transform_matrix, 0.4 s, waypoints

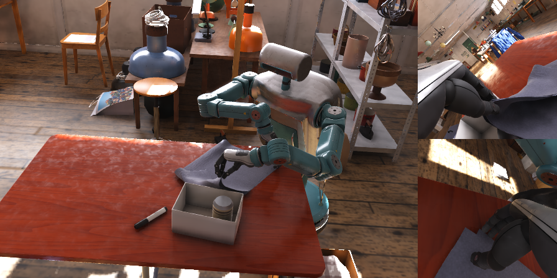R 424 135 768, 2 -14 -99, -12 98 -14, 41, tips 15 19 124, 21 74 125, 4 75 125. L 766 179 888, 24 -35 -91, -51 75 -42, 0, tips 14 -36 126, 20 -51 126, 5 -51 125. Camera 1559 921 1684, -59 -61 -52, -74 67 5
right matrix: -0.993 -0.116 0.017 0.424 -0.117 0.984 -0.138 0.135 -0.001 -0.139 -0.990 0.768; gripper: 0.041; thumb: 0.015 0.019 0.124; index: 0.021 0.074 0.125; middle: 0.004 0.075 0.125
left matrix: -0.828 -0.507 0.239 0.766 -0.561 0.752 -0.347 0.179 -0.004 -0.421 -0.907 0.888; gripper: 0.000; thumb: 0.014 -0.036 0.126; index: 0.020 -0.051 0.126; middle: 0.005 -0.051 0.125

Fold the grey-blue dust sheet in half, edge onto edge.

right matrix: -0.993 -0.117 0.017 0.425 -0.118 0.983 -0.138 0.135 -0.001 -0.139 -0.990 0.757
left matrix: -0.826 -0.510 0.242 0.768 -0.564 0.748 -0.349 0.177 -0.003 -0.425 -0.905 0.889; thumb: 0.017 -0.058 0.119; index: 0.020 -0.040 0.122; middle: 0.005 -0.046 0.123
